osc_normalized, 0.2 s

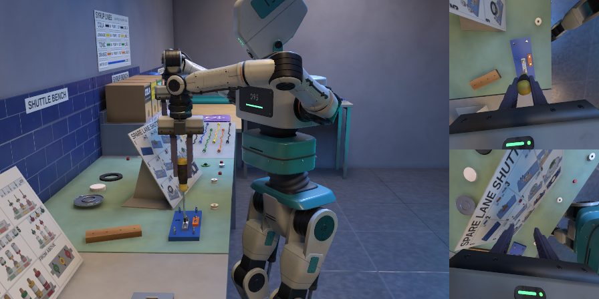R 380 -170 249, 0 1 -100, -97 26 0, 54. L 499 131 191, 0 0 -100, -85 53 0, 29. Base. Camera 1031 1238 565, -51 -83 -24, -85 52 -1

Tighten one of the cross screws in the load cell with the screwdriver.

[0.000, 0.000, 0.000, 0.000, 0.000, 0.000, 0.15, 0.002, 0.005, -0.016, 0.000, -0.001, 0.494, 1.00, 0.000, 0.000, 0.000]
